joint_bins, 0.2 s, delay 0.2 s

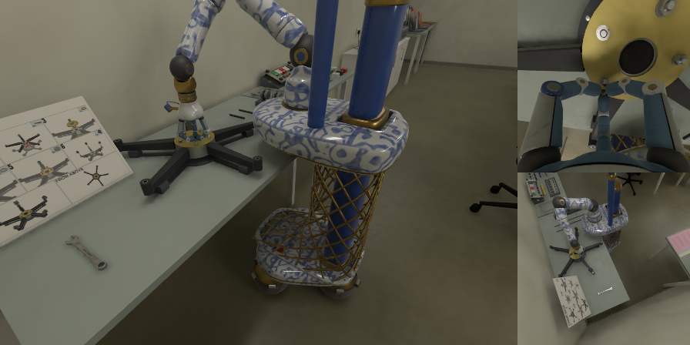R joints -7 48 49 117 -56 43 -165, 342 293 870, 0 -1 -100, -23 -97 1, 9, tips 0 -13 132, 11 5 132, -10 6 132. Torso joints 577. Base. Camera -352 842 1296, 50 -66 -56, -81 -58 -3

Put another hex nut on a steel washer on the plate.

128 129 127 127 127 127 128 0 128 128 128 128 128 128 128 128 128 128 128 128 128
